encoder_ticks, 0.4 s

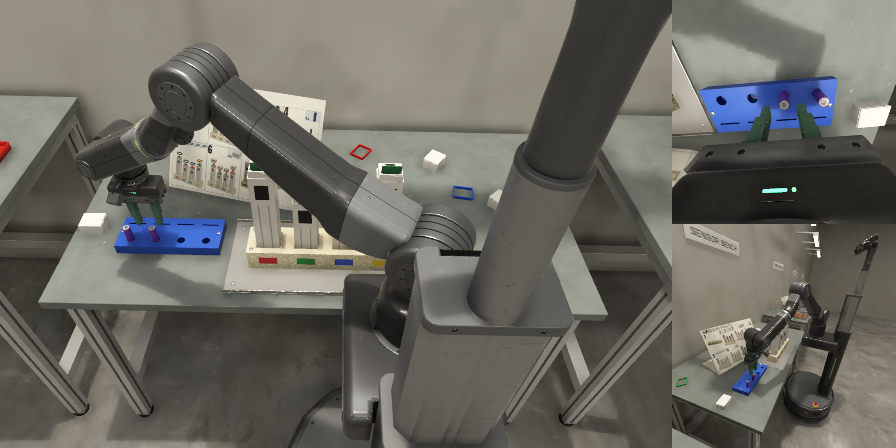R joints -68 70 51 0 59 67, 375 595 97, -1 -1 -100, 0 100 -1, 38. Torso joints 499. Base. Camera -431 152 926, 70 0 -72, 2 -100 2
1279,2847,2629,2050,2721,2814,38,499,0,0,2048

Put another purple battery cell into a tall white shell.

1277,2850,2627,2047,2715,2818,38,499,0,0,2048
